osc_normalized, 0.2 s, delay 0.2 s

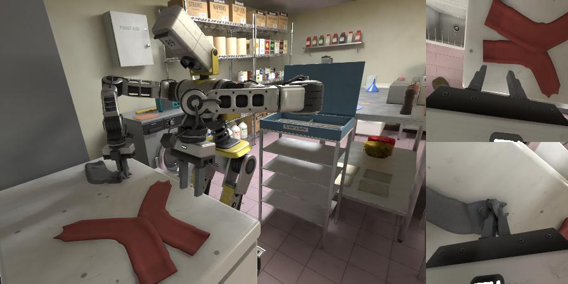R 437 -103 870, 1 -1 -100, -70 71 -1, 7. L 442 349 983, 18 1 -98, 2 -100 -1, 45. Base. Camera 717 722 1266, -66 -67 -34, -70 71 -6

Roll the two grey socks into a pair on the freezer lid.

[0.022, -0.037, 0.061, 0.145, 0.132, -0.026, 0.99, 0.000, 0.000, 0.000, 0.000, 0.000, 0.000, 0.18, 0.000, 0.000, 0.000]
